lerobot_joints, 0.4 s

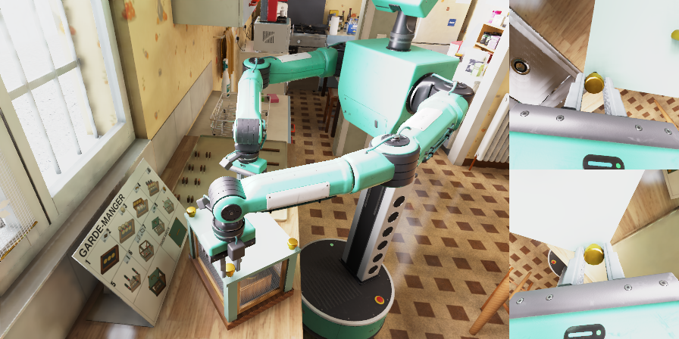R joints 88 1 -97 65 -89 82 -151, 654 92 227, 0 0 -100, 59 -81 0, 26. L joints 88 25 -96 37 -86 84 108, 811 352 230, -1 1 -100, -99 -11 1, 26. Torso joints 847. Base. Camera 982 802 837, -37 -74 -56, -91 42 4
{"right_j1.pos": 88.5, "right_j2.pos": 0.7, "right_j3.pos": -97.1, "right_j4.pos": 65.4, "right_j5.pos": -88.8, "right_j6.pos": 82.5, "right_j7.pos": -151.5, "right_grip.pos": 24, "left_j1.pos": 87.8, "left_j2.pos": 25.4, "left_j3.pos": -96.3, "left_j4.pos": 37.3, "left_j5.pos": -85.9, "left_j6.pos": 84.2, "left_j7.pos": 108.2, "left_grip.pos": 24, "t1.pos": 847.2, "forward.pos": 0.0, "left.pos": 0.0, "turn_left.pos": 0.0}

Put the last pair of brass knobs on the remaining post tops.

{"right_j1.pos": 88.7, "right_j2.pos": 1.0, "right_j3.pos": -97.0, "right_j4.pos": 66.2, "right_j5.pos": -88.7, "right_j6.pos": 82.6, "right_j7.pos": -151.1, "right_grip.pos": 15, "left_j1.pos": 88.0, "left_j2.pos": 25.5, "left_j3.pos": -96.3, "left_j4.pos": 37.4, "left_j5.pos": -85.9, "left_j6.pos": 84.4, "left_j7.pos": 108.3, "left_grip.pos": 0, "t1.pos": 847.9, "forward.pos": 0.1, "left.pos": 0.0, "turn_left.pos": 0.0}
